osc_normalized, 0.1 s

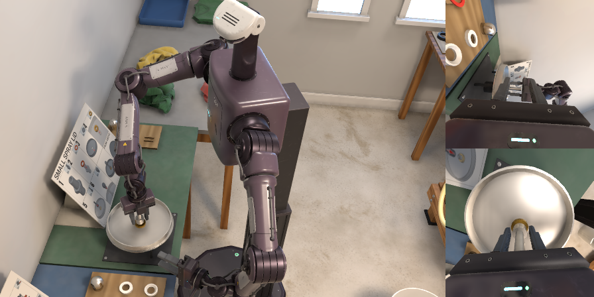R 394 8 111, 0 0 -100, -98 -20 0, 39. L 347 227 161, 74 -67 0, 0 0 100, 41. Base. Camera 440 1072 1476, -22 -69 -69, -97 25 5

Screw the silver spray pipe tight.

[0.002, -0.001, 0.001, -0.001, 0.001, 0.321, 0.30, 0.000, 0.000, 0.000, 0.000, 0.000, 0.000, 0.26, 0.000, 0.000, 0.000]
